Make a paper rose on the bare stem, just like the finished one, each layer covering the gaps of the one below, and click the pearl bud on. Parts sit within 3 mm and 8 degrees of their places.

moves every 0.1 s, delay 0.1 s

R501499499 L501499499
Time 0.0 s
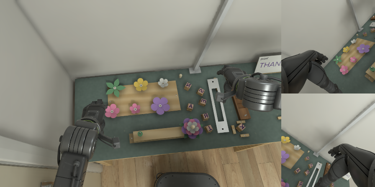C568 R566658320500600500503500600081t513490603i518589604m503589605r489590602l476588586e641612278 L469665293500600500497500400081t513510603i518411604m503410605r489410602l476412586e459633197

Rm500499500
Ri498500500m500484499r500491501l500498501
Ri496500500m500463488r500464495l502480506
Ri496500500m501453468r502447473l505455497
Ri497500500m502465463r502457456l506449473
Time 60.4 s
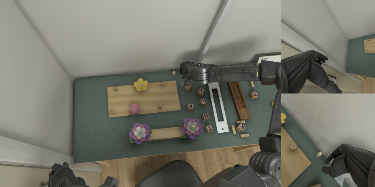C568 R551732367500600499470500596002t512529604i514549605m505537562r492533555l482533550e625656326 L458649250500600500577500437081t513510603i518411604m503410605r489410602l476412586e468606159

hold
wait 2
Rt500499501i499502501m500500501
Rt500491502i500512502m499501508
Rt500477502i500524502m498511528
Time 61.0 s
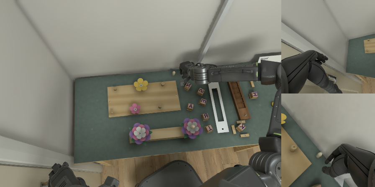C568 R551732367500600499470500596003t512528605i513551606m505537563r492533555l482533550e624656326 L458649250500600500577500437081t513510603i518411604m503410605r489410602l476412586e468606159

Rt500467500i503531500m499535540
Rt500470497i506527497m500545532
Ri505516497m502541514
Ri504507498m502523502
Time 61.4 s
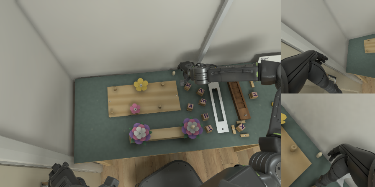C568 R551732367500600499470500596072t512495605i517585606m504574605r492533555l482533550e624656326 L458649250500600500577500437081t513510603i518411604m503410605r489410602l476412586e468606159

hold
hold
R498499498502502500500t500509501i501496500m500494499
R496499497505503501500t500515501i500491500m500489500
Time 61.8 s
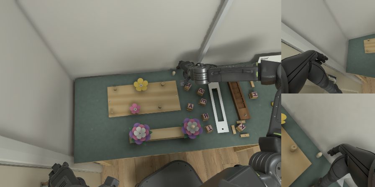C568 R551732367500600500471500596081t512490603i520586605m506589606r492533555l482533550e624656326 L458649250500600500577500437081t513510603i518411604m503410605r489410602l476412586e468606159

R492499497508504502500t500514501i500491500m500488500
R490500499509505502500t500511500i500494499m500488500
R488501504510506502500t500512500i500493499m500488500
R486502507510506502500t500513500i500490500m500488500e481505507
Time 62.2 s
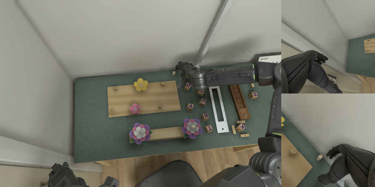C568 R548732367498600508476492597055t512507605i520575606m505574605r492533555l482533550e623657326 L458649250500600500577500437081t513510603i518411604m503410605r489410602l476412586e468606159

R487501510510506503500t500512500i500489500m500488500e480506507
R488501510510505503500t500509500i500489500m500489500e482505506
R491501510509504502500t500503500m500495500
R494501509507503502500t500502500i500494500m500496500
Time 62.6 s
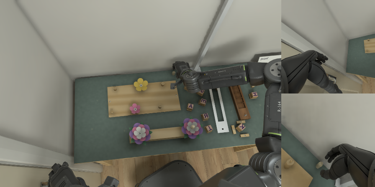C568 R544733371496598520483480596027t512520605i520562606m505559605r492533555l482533550e617659329 L458649250500600500577500437081t513510603i518411604m503410605r489410602l476412586e468606159

R497500508505502501500t501503499i500498499m500498499
R499500506t501510497i500495498m500494498r500501499l500500499
R500500504501501500500t500501500i500498500m500501500r499500500l501500500
Rt500498501
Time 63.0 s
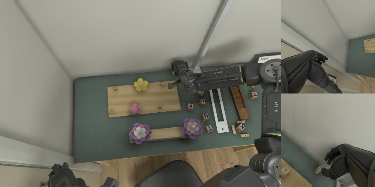C568 R542733374496597526485474595015t513526603i520556604m505552604r492534555l482533550e614661329 L458649249500600500577500437081t513510603i518411604m503410605r489410602l476412586e468606159

Rm500506502r500500501
Rm500506502
Rt500499500m500507502
R501500501m500507501
R501500497498504501500m500507501
R501499494498509502500
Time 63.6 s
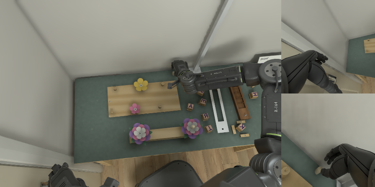C568 R542733374496596526486473595021t513522605i520556605m505555605r492534556l483533550e613661330 L458649249500600500577500437081t513510603i518411604m503410605r489410602l476412586e468606159

R501499493498515503500m500506500
R502498493498519504500
R502499495497522504500m500498499
R501500497498524505500m500496500e480500504
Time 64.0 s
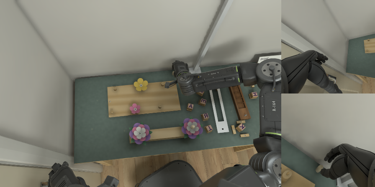C568 R542733372497597525501475597024t513522605i520556605m505561606r492534556l483533550e611662330 L458649250500600500577500437081t513510603i518411604m503410605r489410602l476412586e468606159

R500501499498524505500m500496500e473493505
R499500500498524505500e467482505 Le500499501
R499498502498524505500e465475503
R500497503498524504500e462476502
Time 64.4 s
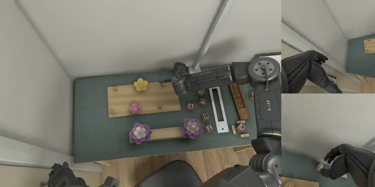C568 R542734372497597523529479593022t513522605i520556605m505557606r492534556l483533550e604660332 L458649250500600500577500437081t513510603i518411604m503410605r489410602l476412586e468606159

R500498504498525504500e465480500 Le499499501
R500498504498525504500e466486499
R499500504498524505500e469491498
R500499504498524505500e474491497
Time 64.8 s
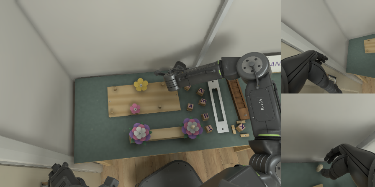C568 R542733373498598521556483581022t513522605i520556605m505557605r492534556l483533550e592653332 L458649250500600500577500437081t513510603i518411604m503410605r489410602l476412586e468606159

R500500504498523505500e475495497
R500499504498522505500e479497497
R500499502498515503500e484499498
hold
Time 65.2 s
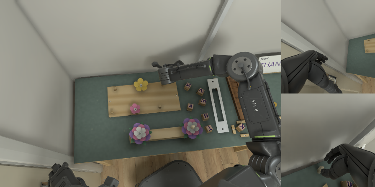C568 R542733375498598519577489563022t513522605i520556605m505557605r492534556l483533550e584651331 L458649250500600500577500437081t513510603i518411604m503410605r489410602l476412586e468606159

hold
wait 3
R501500500
R502500500
hold
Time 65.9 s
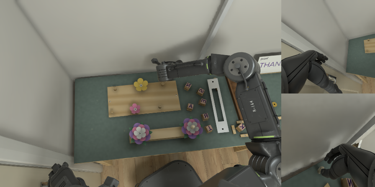C568 R542733375498598519581491557022t513522605i520556605m505557605r492534556l483533550e582650331 L458649250500600500577500437081t513510603i518411604m503410605r489410602l476412586e468606159

R502500499
hold
hold
R501506499
R501513498
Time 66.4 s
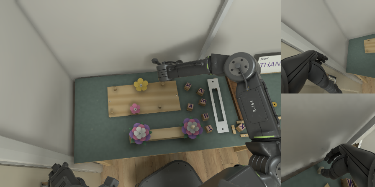C568 R542733375498598519581491558022t513522605i520556605m505557605r492534556l483533550e582650331 L458649250500600500577500437081t513510603i518411604m503410605r489410602l476412586e468606159

R501517498
R500517498
R500513499
R501510499
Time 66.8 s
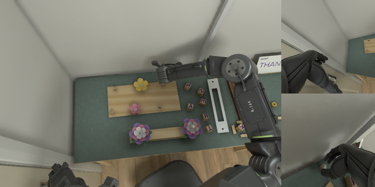C568 R542738375498598518581491557022t513522605i520556605m505557605r492534556l483533550e581654331 L458649250500600500577500437081t513510603i518411604m503410605r489410602l476412586e468606159

hold
hold
hold
Rt500503500i500497500m500497500
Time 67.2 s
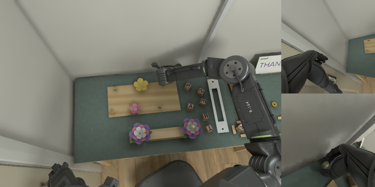C568 R542741375498598519581491558022t513522605i520556605m505557605r492534556l483533550e580656331 L458649250500600500577500437081t513510603i518411604m503410605r489410602l476412586e468606159

Rt500505500i500495500m500495500
Ri500495500m500494500
Rt500505500i500495500m500494500
Rt500505500i500494500m500494500
Rt500500499i500499500m500494500
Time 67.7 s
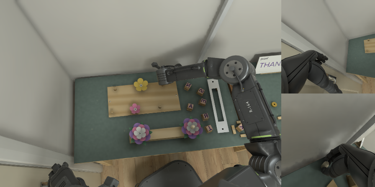C568 R542741375498598519581491558012t513527605i520552606m505551606r492534556l483533550e580656331 L458649250500600500577500437081t513510603i518411604m503410605r489410602l476412586e468606159

Rt500504499i500497499m500498499
R501496499t501510497i499495498m500497498r500500498l500500499
R501491500t501516495i499493498m500496497l500500498
R501484499t501513496i499495498r500500497
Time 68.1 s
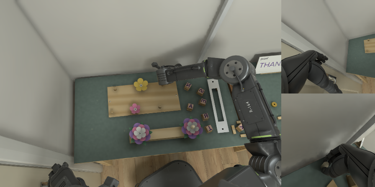C568 R542741375498598519581491558010t513527605i520550606m505548606r492534555l483533550e580656331 L458649250500600500577500437081t513510603i518411604m503410605r489410602l476412586e468606159

R500478498i499494498l501500498e503485499
R500475498i499493498m499494498r500500498l501500498e502481498
R500476499r500500498e501482498
R501480500m499494497r500500498l500500498e501485498
